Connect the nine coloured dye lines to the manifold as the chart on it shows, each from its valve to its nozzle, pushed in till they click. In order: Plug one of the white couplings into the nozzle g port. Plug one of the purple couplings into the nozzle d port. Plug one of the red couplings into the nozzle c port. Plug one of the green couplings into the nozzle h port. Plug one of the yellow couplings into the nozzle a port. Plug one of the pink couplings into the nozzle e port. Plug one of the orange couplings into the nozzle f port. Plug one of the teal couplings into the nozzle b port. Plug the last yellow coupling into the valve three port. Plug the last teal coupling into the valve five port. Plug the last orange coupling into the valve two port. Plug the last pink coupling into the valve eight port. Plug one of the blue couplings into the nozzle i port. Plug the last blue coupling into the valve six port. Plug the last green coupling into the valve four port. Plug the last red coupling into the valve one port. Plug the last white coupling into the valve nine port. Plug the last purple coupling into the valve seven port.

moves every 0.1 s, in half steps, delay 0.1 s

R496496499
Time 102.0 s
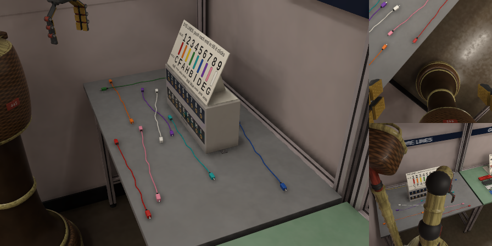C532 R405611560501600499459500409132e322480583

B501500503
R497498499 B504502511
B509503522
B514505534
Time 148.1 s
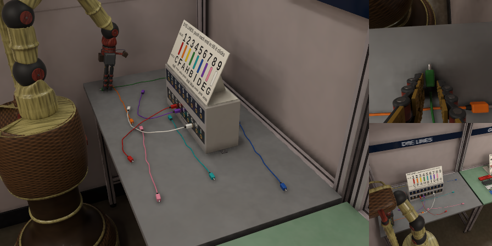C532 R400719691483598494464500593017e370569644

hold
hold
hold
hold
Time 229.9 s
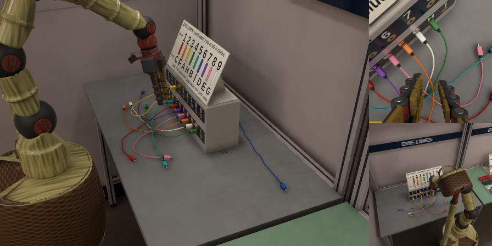C532 R475682578517598495466501406024e393560527

R507540396498562501500
R509542396498562501500
R509542396498562501500
R507544396497562499500
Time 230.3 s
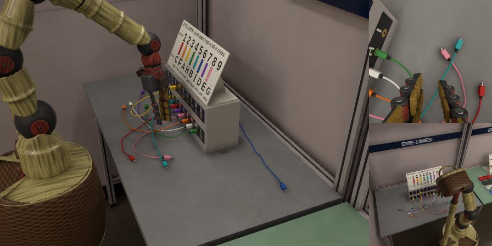C532 R477691557512599488429500430024e395561524

R506546399497558499500
R506548405497554499500
R504548425498544501500
R503546453497528499500
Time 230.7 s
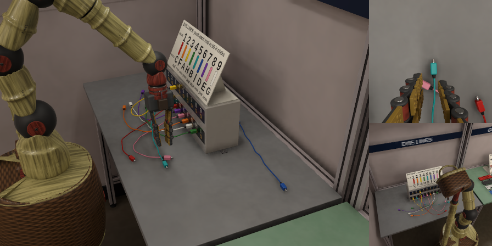C532 R479701537506599484406500465024e400563522

R500536477497512499500
R499518492
hold
hold
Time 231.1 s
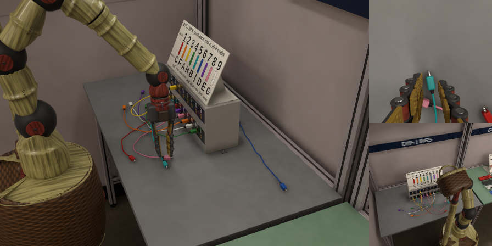C532 R479708532504599483404499473024e406565522

hold
hold
R499518498502490499500
R501538496502480499500e529510509
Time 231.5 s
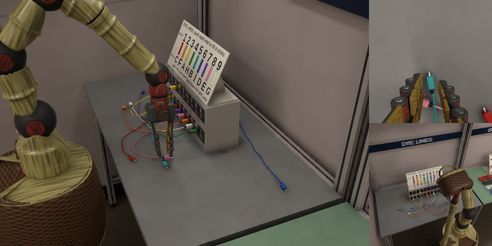C532 R479708532505598483404500472024e406565522

R498544494500482500500e533514510
R501536496499488498500e526514508
R497526497e519512506
R497514499e514508504
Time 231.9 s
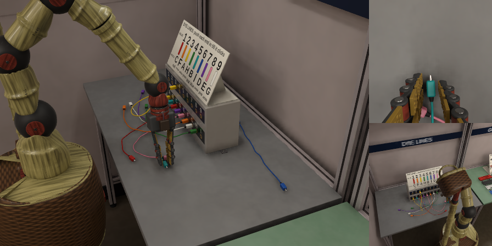C532 R479717532507598484408500461024e411568524

R494504508502498499500e506504506
R491500516e503502509
R491496518e501502510
R492498513e501502508
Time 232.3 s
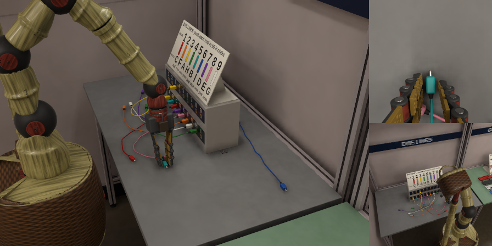C532 R478719534507599484408500460024e412568525

R494498508e504502505
Re504502505
hold
hold
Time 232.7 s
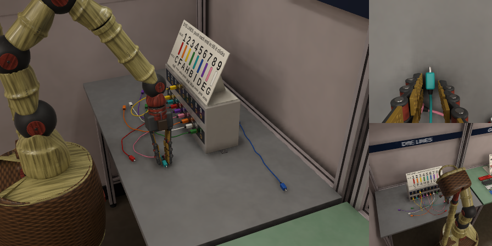C532 R477719536507599484408500460024e411568526

hold
hold
R497496497
hold
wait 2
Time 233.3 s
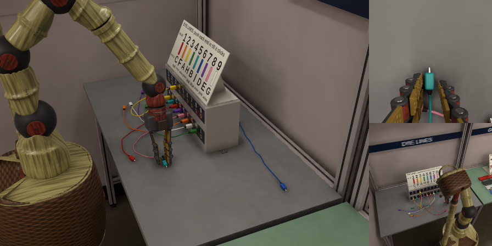C532 R477719536507599485408500460024e411568525

R499498498500500500476
hold
hold
hold
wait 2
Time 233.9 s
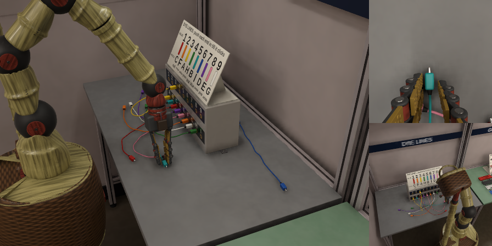C532 R477719536507599484408500460021e411568525

hold
hold
hold
hold
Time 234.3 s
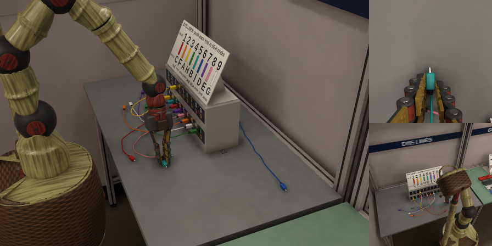C532 R477719536507599485408500460013e411568525

hold
hold
R497472499
R498444501
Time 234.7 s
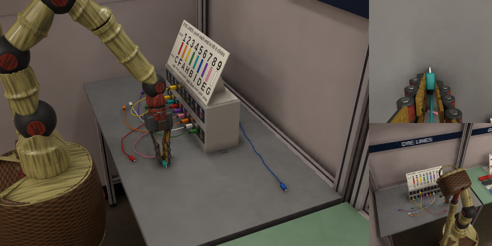C532 R477718536507599484408500460013e411568525

R499416509500492500500
R497406522498480501500
R499414547497464499500
R499434566497448499500
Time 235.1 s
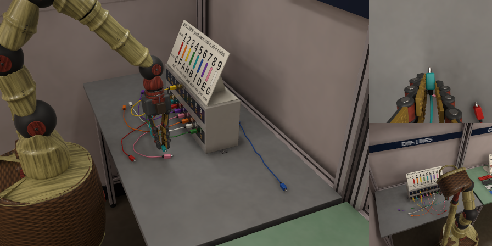C532 R477701539510598485413501451013e400563522

R498450575498442501500
R498456575500440500500
R497458573500440500500
R497460573499440498500
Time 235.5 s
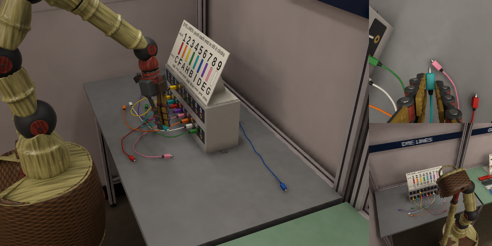C532 R477691555516598488440500420013e393560522

R497462573501440497500
R499466572502440499500
R500466574502440499500
R502468575501440497500
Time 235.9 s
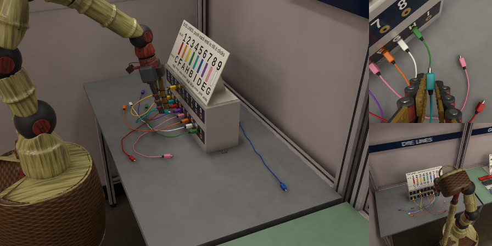C532 R476683571521598495480500402013e390559523

R504470575501440497500
R506476574501440497500
R518492570502446499500
R527510561502458499500
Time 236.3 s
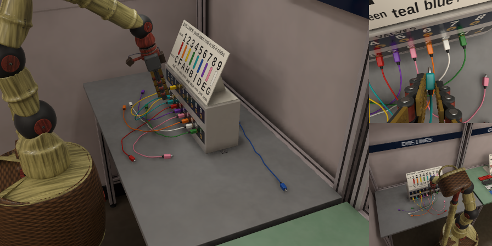C532 R477678587523597505523499403013e391558525

R533526541504476499500
R531530521
R516520505
hold
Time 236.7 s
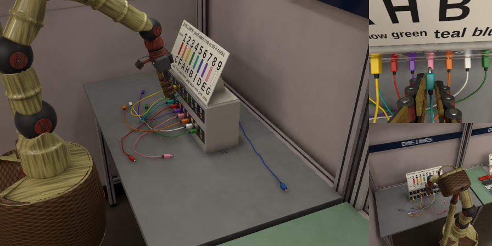C532 R484684595522597509537500407013e399561532

hold
hold
hold
hold
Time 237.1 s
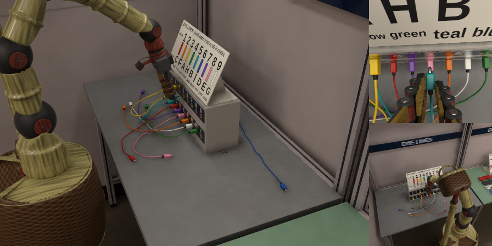C532 R484684595523597509537500407013e400561532

hold
hold
R508496499499498498500
R518496504
R519500506
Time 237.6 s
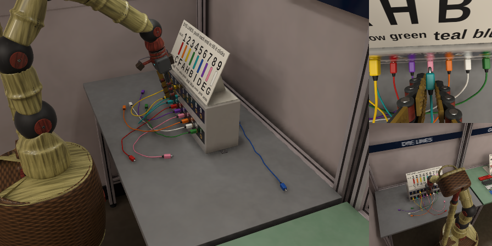C532 R485684595523597509537500407013e400561532

R516504505
R514500504
R516496503
R522496507
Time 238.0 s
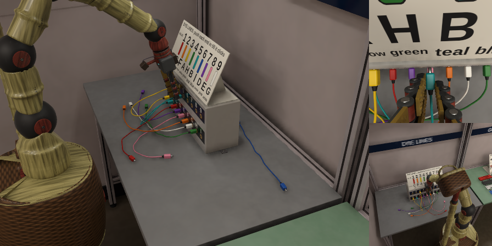C532 R488684597523597509537500407013e403562534

R527498510
R529498509
R522498507
R511496502
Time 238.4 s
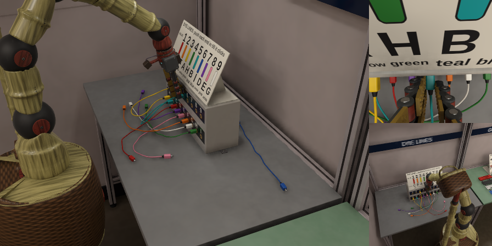C532 R490684598521597508538499407013e407563537

R502496499
R499496498
hold
hold
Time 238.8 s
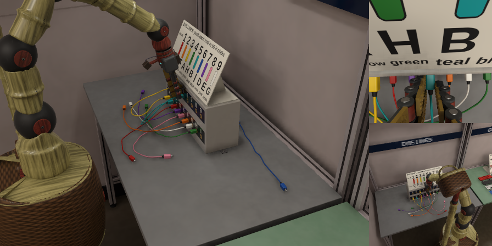C532 R490684598522597509538500407013e405563536

R501496497501500497511
hold
hold
hold
hold
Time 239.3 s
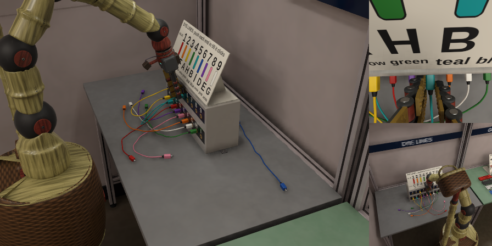C532 R490684597523597509538500407015e405563535

hold
R500496500
hold
R492482496
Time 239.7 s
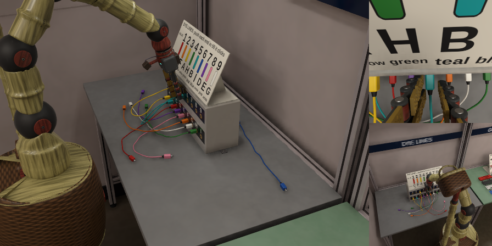C532 R490684597523597509538500407023e405563535

R475458489
R447442495502490499500
R418444513501470502500
R401458538499454503500
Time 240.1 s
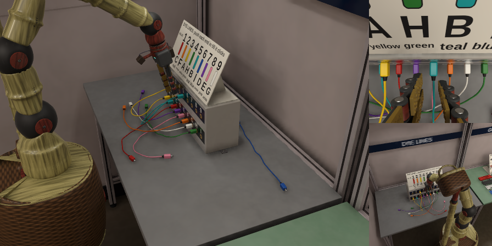C532 R483676597523597511543500410024e398560531

R395478557498442505500
R396492567498436505500
R401498570498434505500
R401500570498436505500
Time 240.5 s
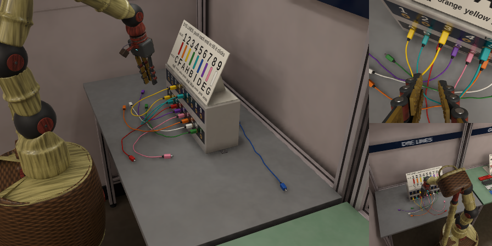C532 R461672610516597517576499435024e390558527

R399502568498436505500
R399512568498434505500
R401524570498434505500
R412550564497442503500
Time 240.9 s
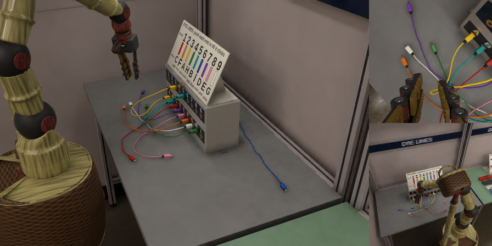C532 R441674625505598518597499477024e389558531

R428580550499454503500
R451604529499468503500
R477610512
R492600501
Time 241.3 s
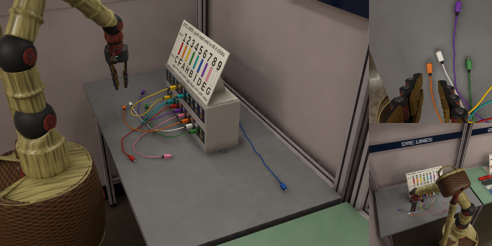C532 R428692635499599516600500506024e392562544

R498580494
R498550494503500501500
R499522496
hold
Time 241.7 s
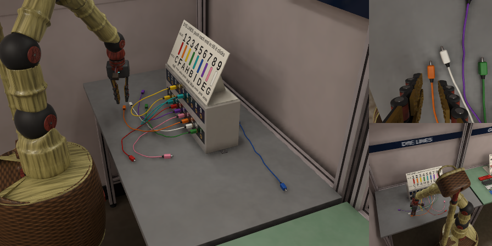C532 R427708635498599517600500507024e396568553

hold
R500518500502498499500
R501536502
R501542502
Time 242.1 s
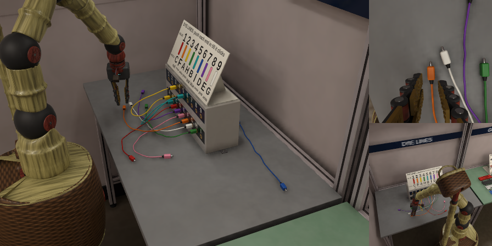C532 R427711635498598517600500508024e397569554

R501532502
R499522498
R499512496502498499500
R499504496
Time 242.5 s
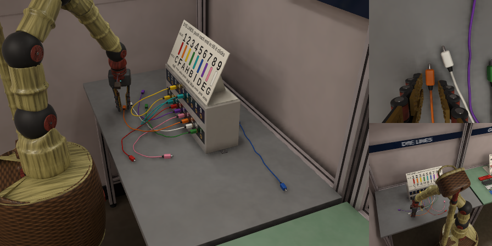C532 R428718636498598517600500508024e399572559

hold
R499498498
hold
R499496498500500500476
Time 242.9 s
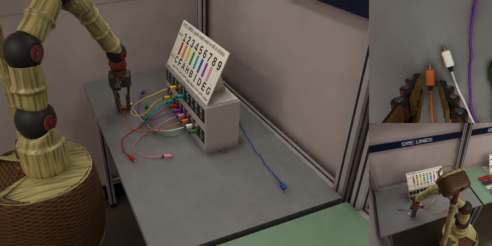C532 R428718636498598518600500508024e399573559

R499496498
hold
hold
hold
hold
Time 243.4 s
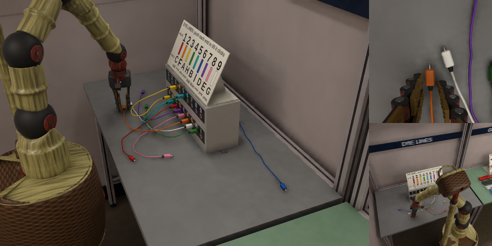C532 R428718636498598518600500508020e399573559

hold
hold
hold
hold
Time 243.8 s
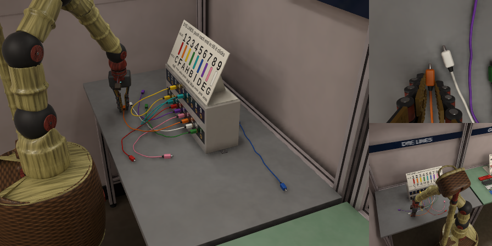C532 R428718636498598518600500508013e399573559

hold
hold
R496474495
R493450492500504500500
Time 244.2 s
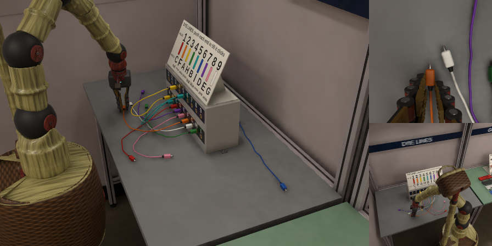C532 R428718636498598517600500508013e399573559

R494432477500518500500
R500432458500534500500
R517432444500546500500
R532432438498554501500
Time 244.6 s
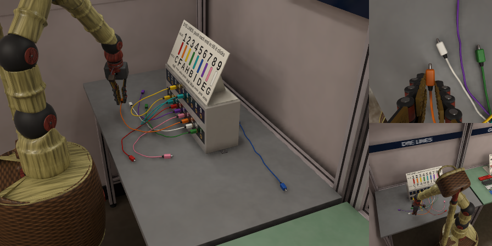C532 R427705630502598519600500491013e395566549

R543428447498558501500
R547420463497558499500
R550414479497558499500
R553414488497558499500
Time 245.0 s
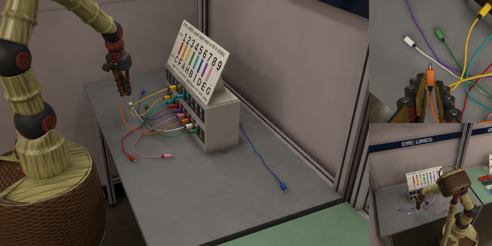C532 R436689620508598517588501452013e390560536

R562424496498556501500
R570438499498556501500
R585464509499558498500
R594490514499554498500
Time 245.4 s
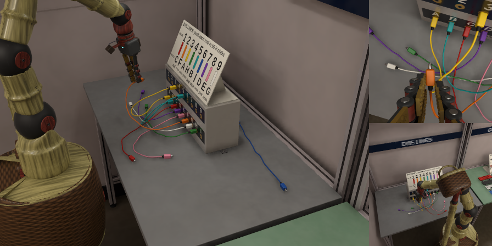C532 R450675620513598511561501420013e390558533

R591520518499540498500
R579540520499526498500
R554544515501512497500
R533534510
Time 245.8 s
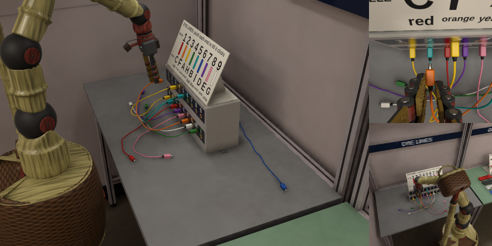C532 R468680624515599506537500407013e400562544

R516516503
hold
hold
hold
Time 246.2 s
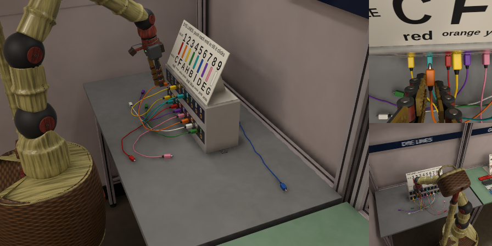C532 R472684625516598507537501407013e404565547

R505496502
R513496506
R515498506
R516500503499500498500
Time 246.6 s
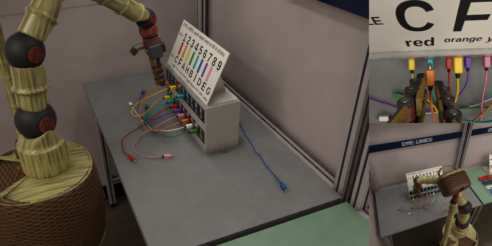C532 R473684626516598507537500407013e405565548

R516498503
R514496504
R521498506
R526498508
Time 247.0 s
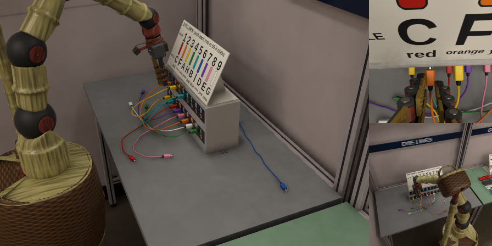C532 R476684627516598506538500407013e407566550

R528498507
R522498507
R509498501
R499498498
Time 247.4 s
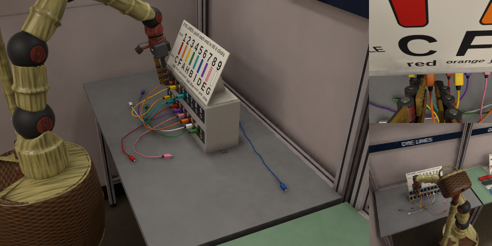C532 R477684628515599505538499407013e409568552

R497498497
hold
hold
R499498496502500499511
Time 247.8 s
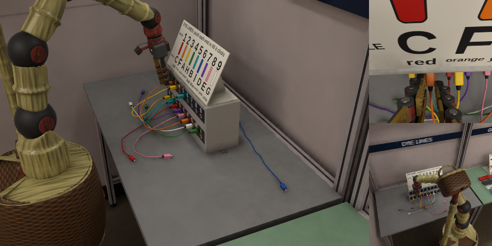C532 R477684628516598506538500407013e408567551

hold
hold
hold
hold
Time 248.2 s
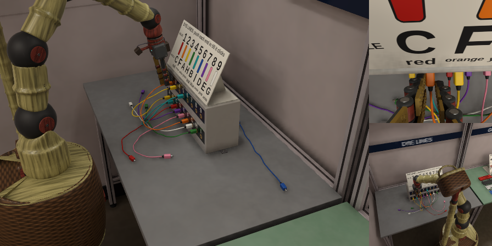C532 R477684628517598507538500407016e408566550

hold
hold
hold
R492484494
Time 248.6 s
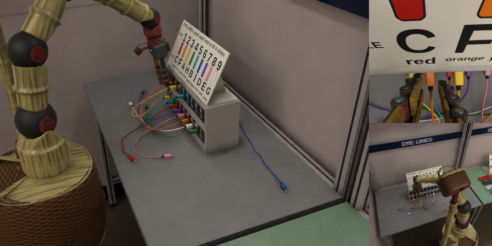C532 R477684628517598507538500407024e407566550

R477462489
R464444470500502500500
R462440443500506500500
R475454415500510500500
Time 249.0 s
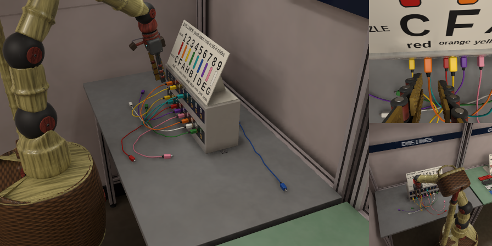C532 R472677624517598507537500407024e403563546

R495480394498512501500
R508498381499516503500
R511504378499518503500
R510500376498518501500
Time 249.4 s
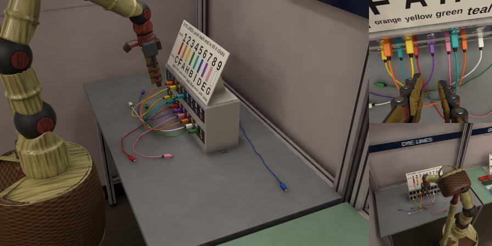C532 R471673602517598506527501404024e395559532

R509498377498516501500
R509502377498516501500
R511510378498518501500
R512524382496518499500
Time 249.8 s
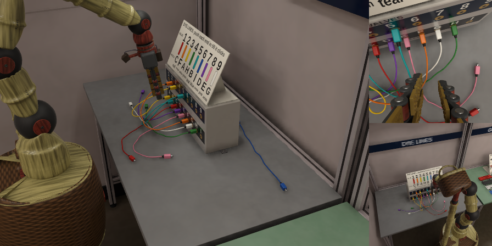C532 R473674576517598504516502401024e387557520

R510540387496516499500
R507562398498514501500
R506580413498512501500
R504594431497510499500
